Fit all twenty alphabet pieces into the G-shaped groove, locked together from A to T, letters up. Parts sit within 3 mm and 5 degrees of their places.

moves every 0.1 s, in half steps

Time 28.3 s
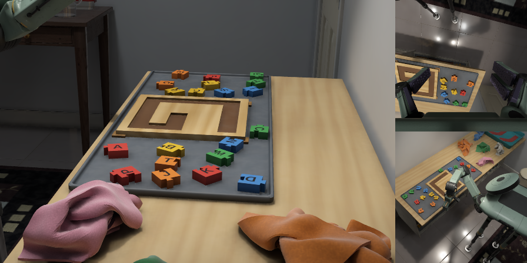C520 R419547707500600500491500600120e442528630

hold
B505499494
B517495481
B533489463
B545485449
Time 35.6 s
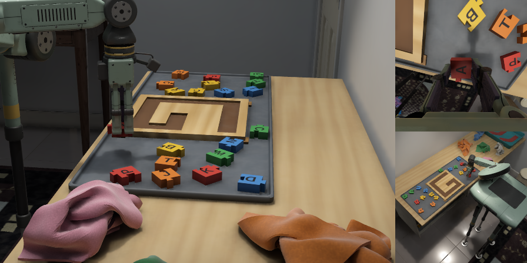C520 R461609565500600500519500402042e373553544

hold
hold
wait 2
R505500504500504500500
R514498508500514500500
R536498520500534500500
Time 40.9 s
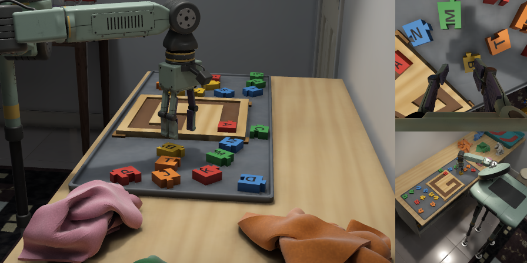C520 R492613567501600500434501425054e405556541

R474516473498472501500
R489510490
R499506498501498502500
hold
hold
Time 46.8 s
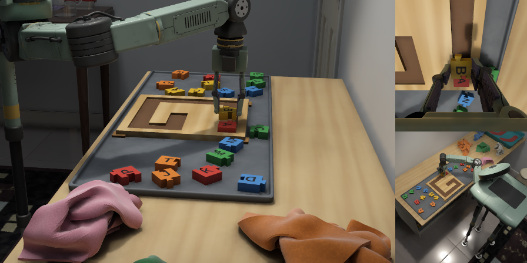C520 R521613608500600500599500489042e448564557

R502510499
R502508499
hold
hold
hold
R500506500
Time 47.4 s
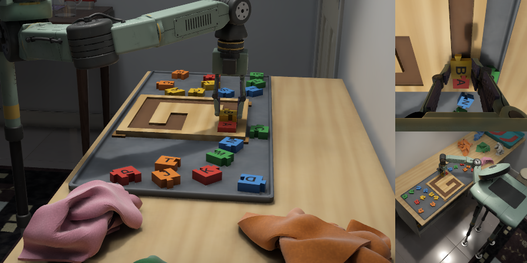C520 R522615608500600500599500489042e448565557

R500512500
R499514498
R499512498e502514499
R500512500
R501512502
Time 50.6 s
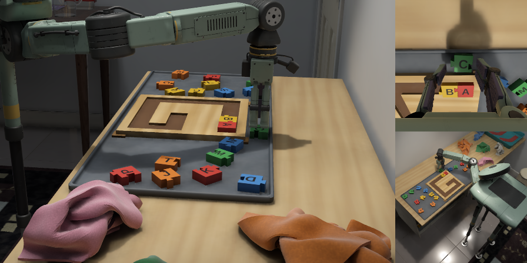C520 R540616597499600500486500401063e456562565

R502502499499504498500
hold
hold
hold
R500506500
R498514501
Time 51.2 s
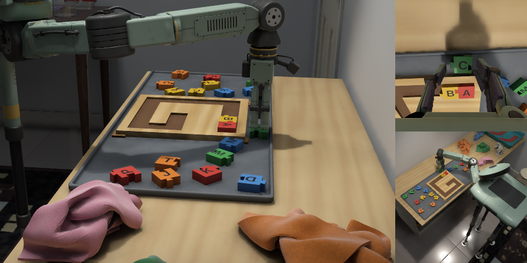C520 R540616597500600499485499401063e456562564

R498520501
R500520500
R500516500
R501510502502500499479
R501506502
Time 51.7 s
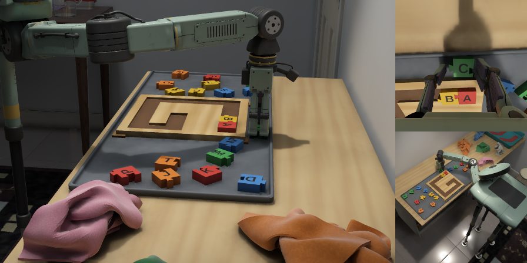C520 R540621598500600500485500401063e456564564

R500504500500500500500
hold
hold
hold
hold
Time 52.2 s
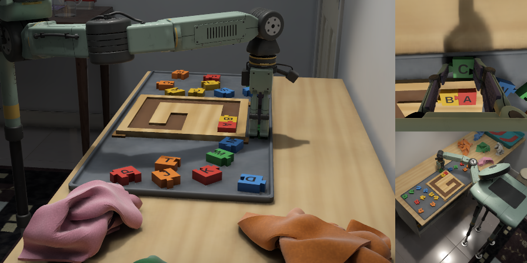C520 R540621598500600500485500401052e456564564

hold
R500498500
R500488500
R500472500
R498454501
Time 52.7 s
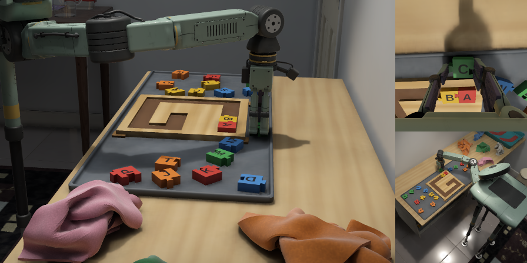C520 R540619598500600500485500401051e456563564

R495444503
R490450506
R486462508e493490497
R490482506e499498498
hold
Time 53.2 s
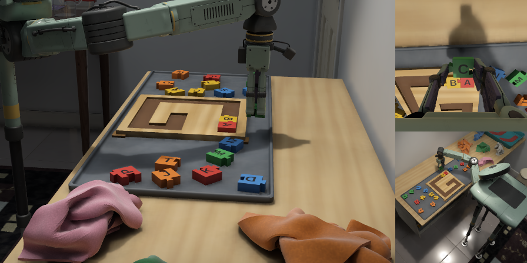C520 R538608599501600500485500401051e455559564

hold
hold
R495500503
R487500510
R468500524500498500500
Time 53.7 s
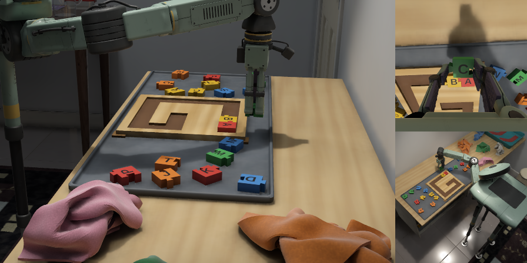C520 R537608600500600500485500401051e454558564

R446500538
R426500552500496500500
R414502562501496502500
R410508567501496502500
R415514564501496502500
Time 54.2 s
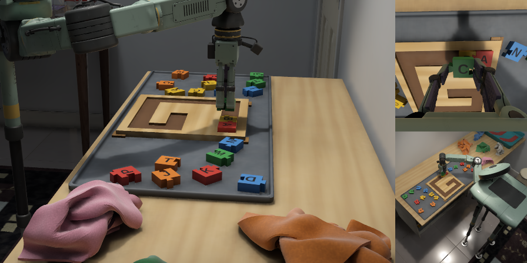C520 R518609614501600499488499401051e447557558

R431518552
R450518537502498503500
R470516520
R487512510
hold
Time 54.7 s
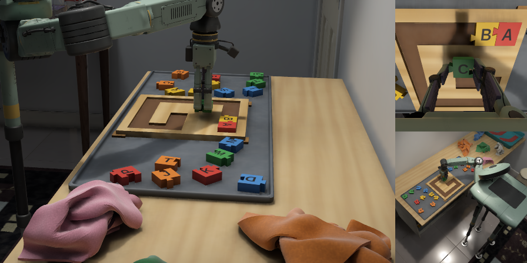C520 R507613622500600500489500401051e445558556

hold
hold
R500504500
R500510500
R500514500
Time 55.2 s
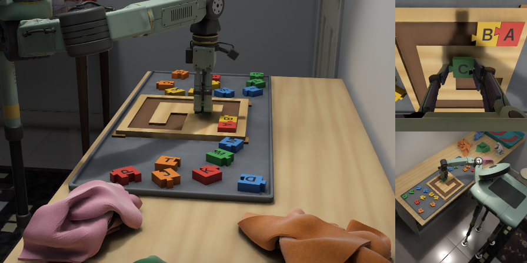C520 R507614622500600500489500401051e445558556

R500516500
R500514500
R500512500
hold
hold
hold
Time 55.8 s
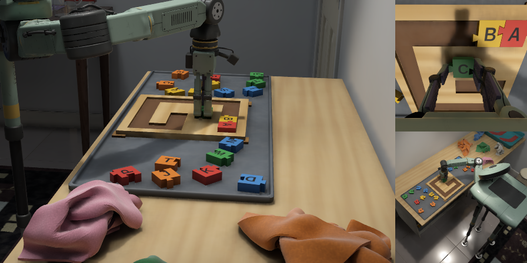C520 R507617622500600500489500401051e445560556

R502502499500500500514
R502502499500500500512
hold
hold
hold
hold
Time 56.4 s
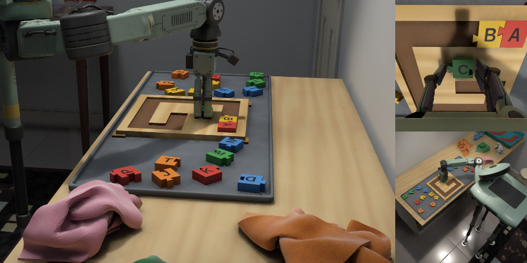C520 R507618622500600500489500401063e445560556

R500496500
R500492500
R500488500500502500500
R500484500500508500500
R500480500500524500491
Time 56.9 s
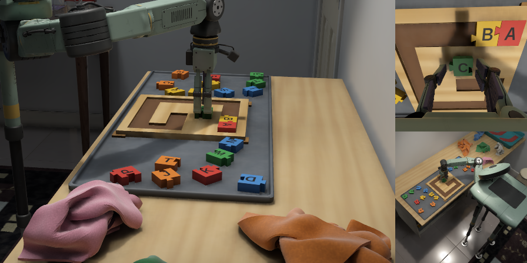C520 R507615622500600500485500401063e445558556

R500478500500546500500
R500480500500570500500e494480501
R500484500500588500500e496476505
R500492500500600500500e493472504
R499498498500604500500e494470506
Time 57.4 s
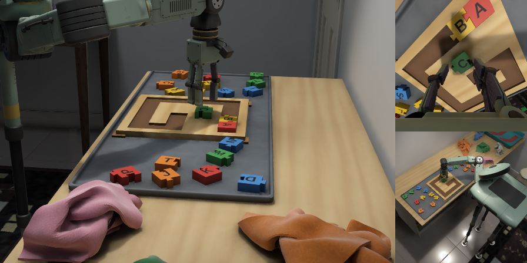C520 R507611622500600500423500436054e444552557

R499504498500604500500
R502504499500600500500
R502504499500586500500
R500502500500566500500
R499504498500540500500
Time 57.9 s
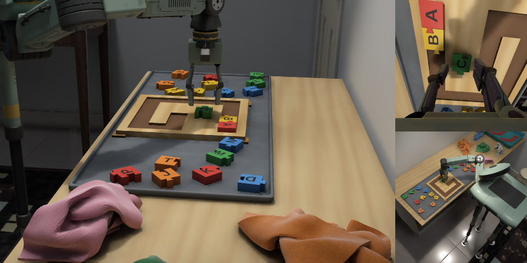C520 R507612622500600500400500506054e442545559

R500502500500520500500
R500502500
hold
hold
hold
R497508499
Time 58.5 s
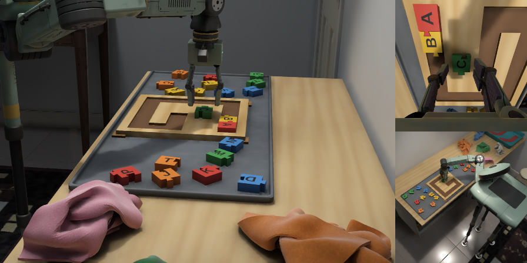C520 R507612622500600500401500511054e442545559

R497516499
R500520500
R500518500
R501514502
R500510500500500500479
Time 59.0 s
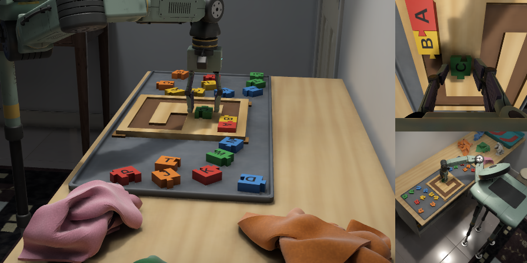C520 R507617622500600500401500510054e443546558

R500506500
R500504500
hold
hold
hold
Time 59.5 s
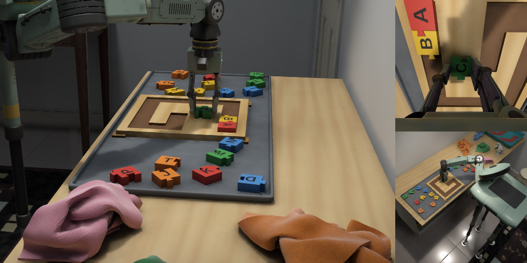C520 R507617622500600500401500510043e443547558

hold
hold
R500500500
R501492502
R501480502
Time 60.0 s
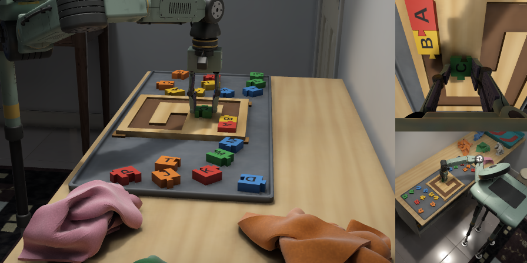C520 R507616622500600499401500510042e443547558

R502468499
R503462498e496492500
R510466496
R512476497
R509486499
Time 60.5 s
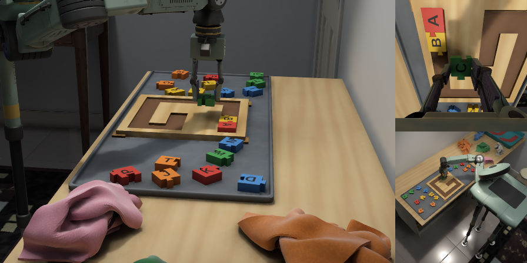C520 R509608621500600500401500511042e443544559

hold
hold
hold
R503502498
R511502498
R524500497
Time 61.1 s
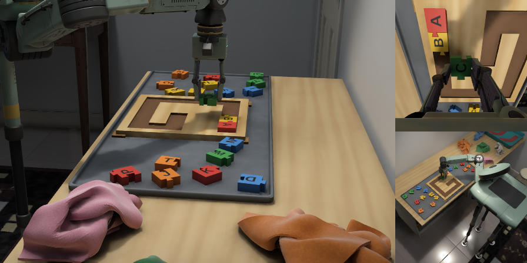C520 R510608621500600500401500510042e443544560

R536500497
R545504493
R550506493
R544514495
R531520497
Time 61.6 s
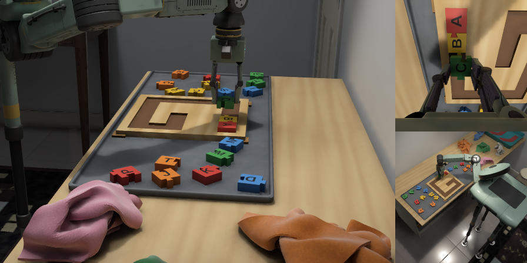C520 R521610620499600500401499510042e450546564

R516522500
R506516499
R502508499
R500502500
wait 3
R500502500
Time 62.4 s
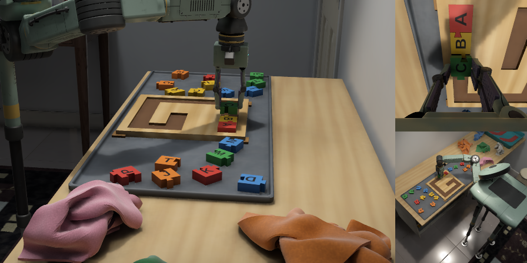C520 R523613619500600499401500510042e451548564

R501504497
R501508497
R501510497
hold
hold
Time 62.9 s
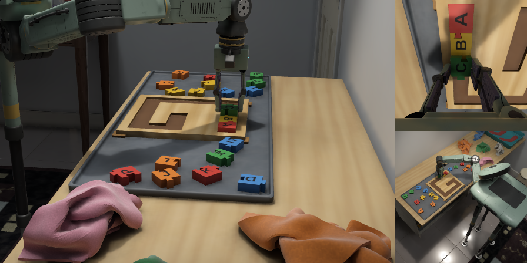C520 R523615619500600500401500510042e451549564

R500500500
hold
R500502500
R500506500
R500512500
R500514500
R500512500
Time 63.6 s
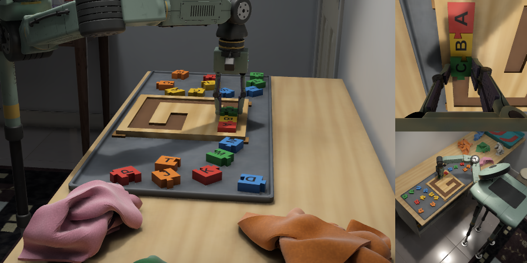C520 R523617619500600499401500510042e452550564

R500510500
R498510501
R499508503
hold
R500500500
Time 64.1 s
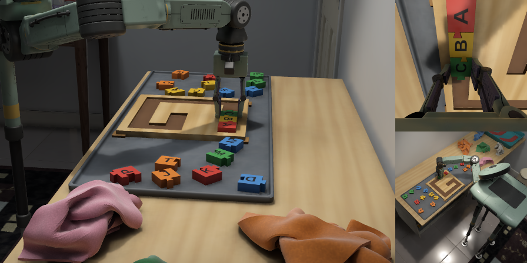C520 R523619619500600499401500510042e452551564

hold
R500500500500500500515
R500500500500500500512
hold
hold
hold
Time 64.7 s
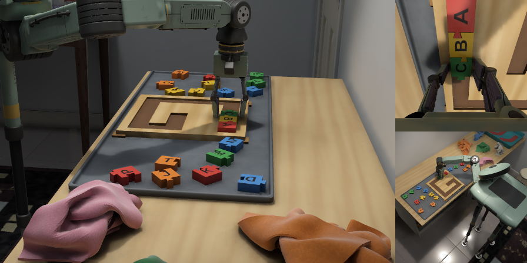C520 R523619619500600500401500510054e452551564

R500496500
R502488499
R501478495500498500500
R501472483500494500500
R503468456500482500500
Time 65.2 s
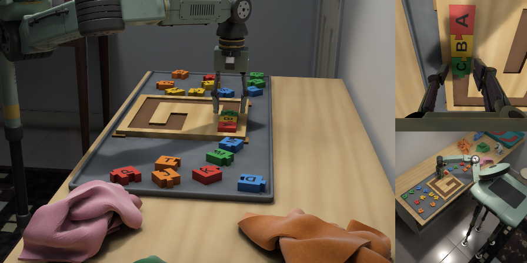C520 R523615618500600500400500508054e451549563

R507470428500470500500
R507476400500458500500
R507484376500450500500
R509490368500446500500
R512494366500444500500e468528470
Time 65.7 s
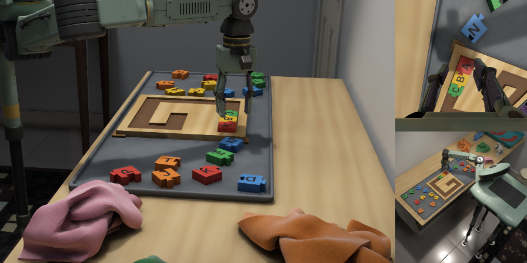C520 R525609591500600500404500471054e441551556

R511500369500444500500
R510504367498444501500
R509502373498444501500
R510502374499444498500
R508504375499444498500
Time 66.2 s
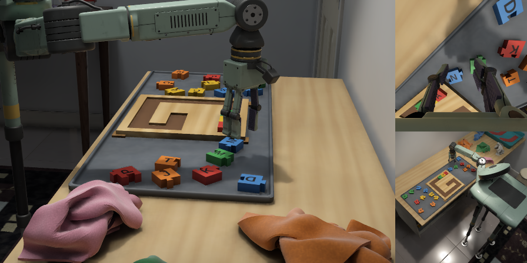C520 R527609557500600501430500428054e437557552

R506508372497444499500
R505514378497448499500
R506520384499450498500
R505522405499460498500
R507520435497472499500
